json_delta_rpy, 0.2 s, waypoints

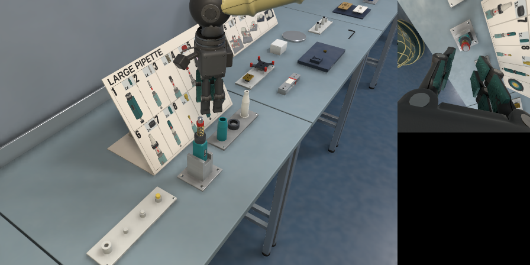R 804 -225 1051, 0 0 -100, 74 -67 0, 40. Camera 418 377 1554, 43 -63 -65, -82 -57 0

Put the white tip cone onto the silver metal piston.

{"arm": {"position": {"x": 3.6, "y": -20.7, "z": 7.0}, "rotation": {"roll": -0.1, "pitch": 0.1, "yaw": 0.0}}}
